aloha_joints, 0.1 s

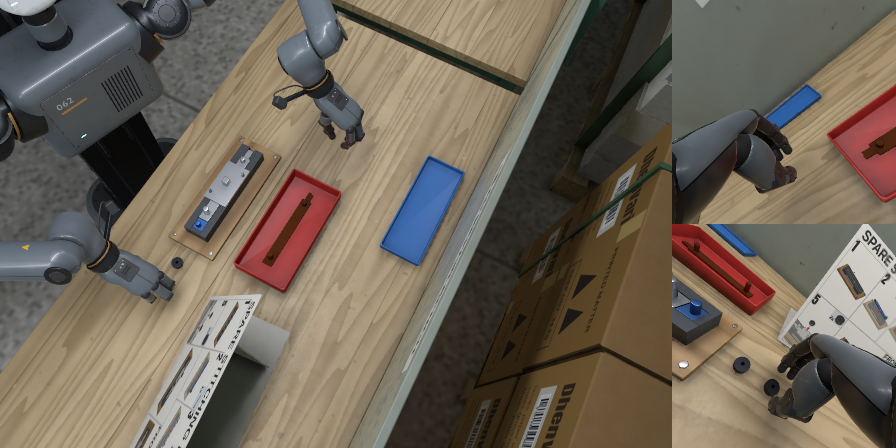R joints 71 94 -69 128 -105 51 -138, 473 -169 39, 0 0 -100, 95 30 0, 38, tips 17 20 124, 26 74 125, 6 74 124, -13 40 67. L joints 53 105 -41 114 -99 68 -130, 519 330 126, 0 0 -100, -95 -31 0, 17, tips 17 -30 124, 25 -63 124, 6 -64 125, -13 -40 67. Torso joints 484. Base. Camera 932 -127 1140, -25 28 -93, 69 72 3
[0.920, 1.830, -0.718, 1.988, -1.726, 1.190, -2.264, 0.18, 0.017, -0.030, 0.124, 0.025, -0.063, 0.124, 0.006, -0.064, 0.125, -0.013, -0.040, 0.067, 1.237, 1.644, -1.199, 2.226, -1.825, 0.894, -2.412, 0.39, 0.017, 0.020, 0.124, 0.026, 0.074, 0.125, 0.006, 0.074, 0.124, -0.013, 0.040, 0.067, 0.484, 0.000, 0.000, 0.000]

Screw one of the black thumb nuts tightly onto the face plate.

[0.920, 1.832, -0.717, 1.989, -1.726, 1.190, -2.264, 0.18, 0.017, -0.030, 0.124, 0.025, -0.064, 0.125, 0.006, -0.063, 0.125, -0.013, -0.040, 0.067, 1.214, 1.601, -1.213, 2.217, -1.891, 0.887, -2.368, 0.39, 0.017, 0.020, 0.124, 0.026, 0.074, 0.125, 0.006, 0.074, 0.124, -0.013, 0.041, 0.067, 0.484, 0.000, 0.000, 0.000]
